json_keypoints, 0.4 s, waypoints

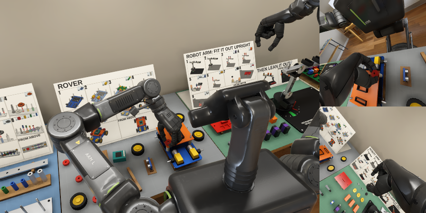R 461 -351 409, 0 0 -100, 91 42 1, 17, tips 15 24 124, 15 69 126, 6 44 74, -10 40 66, -21 40 59. L 379 43 104, 0 0 -100, 81 58 0, 18, tips 15 -29 124, 24 -62 125, 6 -62 126, -10 -43 56, -22 -42 51. Base. Camera -156 249 758, 73 -23 -64, -30 -95 0
{"right": {"points": [460.1, -351.6, 529.3, 443.7, -358.9, 409.2, 477.5, -343.2, 409.4], "thumb": [15.4, 24.2, 124.1], "index": [15.4, 69.3, 125.7], "middle": [6.5, 43.6, 73.8], "ring": [-9.8, 40.1, 65.8], "little": [-20.8, 39.6, 59.3]}, "left": {"points": [379.3, 43.4, 224.4, 394.7, 54.3, 104.4, 363.8, 32.1, 104.4], "thumb": [14.5, -28.8, 124.5], "index": [23.6, -62.0, 124.9], "middle": [6.4, -61.6, 125.7], "ring": [-9.8, -42.8, 56.0], "little": [-21.7, -41.5, 51.2]}, "base": [0.0, 0.0, 0.000]}

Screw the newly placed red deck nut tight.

{"right": {"points": [460.2, -350.5, 529.6, 443.5, -358.2, 409.5, 477.9, -342.2, 409.7], "thumb": [15.8, 23.8, 124.7], "index": [15.3, 68.4, 125.4], "middle": [6.5, 43.7, 73.8], "ring": [-9.9, 40.1, 65.8], "little": [-21.0, 39.2, 60.0]}, "left": {"points": [379.2, 43.8, 224.4, 391.6, 44.6, 104.5, 367.9, 44.1, 104.4], "thumb": [15.5, -40.8, 121.5], "index": [23.1, -59.1, 124.0], "middle": [6.1, -54.2, 122.6], "ring": [-9.9, -43.0, 55.6], "little": [-21.0, -40.8, 52.2]}, "base": [0.0, -0.1, 0.000]}
